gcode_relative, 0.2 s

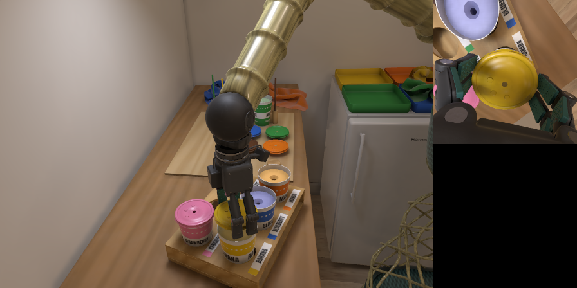R 665 345 965, 0 0 -100, -47 88 0, 93. Camera 555 854 1438, 23 -84 -49, -97 -22 -8

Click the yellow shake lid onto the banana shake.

G91 G1 X-0.7 Y0.9 Z-14.1 A0.0 B0.0 C0.0 S83.0
